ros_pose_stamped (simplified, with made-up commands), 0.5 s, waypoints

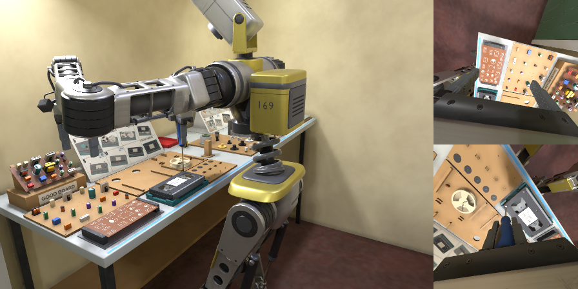R 316 -22 966, 1 0 -100, -88 48 -1, 25. L 335 383 1043, 0 0 -100, 100 -1 0, 110. Base. Camera -421 881 1304, 52 -80 -30, -84 -54 -2
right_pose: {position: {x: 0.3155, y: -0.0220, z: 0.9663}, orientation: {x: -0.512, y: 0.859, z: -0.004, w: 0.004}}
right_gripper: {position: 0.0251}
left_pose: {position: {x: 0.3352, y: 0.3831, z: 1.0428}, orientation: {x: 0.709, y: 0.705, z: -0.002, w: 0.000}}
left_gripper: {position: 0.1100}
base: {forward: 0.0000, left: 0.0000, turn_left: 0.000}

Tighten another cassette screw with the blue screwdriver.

right_pose: {position: {x: 0.3157, y: -0.0216, z: 0.9586}, orientation: {x: -0.256, y: 0.967, z: -0.002, w: 0.003}}
right_gripper: {position: 0.0152}
left_pose: {position: {x: 0.3353, y: 0.3832, z: 1.0430}, orientation: {x: 0.709, y: 0.705, z: -0.002, w: 0.000}}
